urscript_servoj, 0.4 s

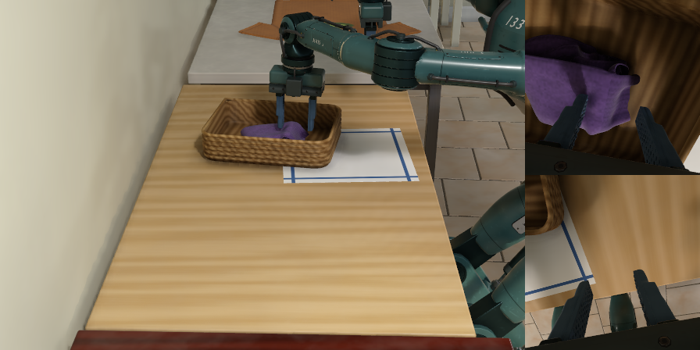R joints 103 48 -82 116 -74 102 -109, 382 -176 161, 0 0 -100, 0 -100 0, 46. L joints 95 5 -95 62 95 -87 -42, 544 -8 58, 3 0 -100, -99 16 -3, 54. Torso joints 254. Base. Camera 507 1676 758, 6 -90 -44, -100 -6 -2
servoj([1.8007, 0.8317, -1.4331, 2.0212, -1.2892, 1.7767, -1.9108]) # right
rq_move(148) # right
servoj([1.6557, 0.0822, -1.6590, 1.0900, 1.6589, -1.5210, -0.7249]) # left
rq_move(130) # left
set_torso([0.254])
set_base([0.000, 0.000, 0.0000])

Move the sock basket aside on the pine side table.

servoj([1.6917, 0.0742, -1.6266, 1.0656, 1.6869, -1.5828, -0.7381]) # left
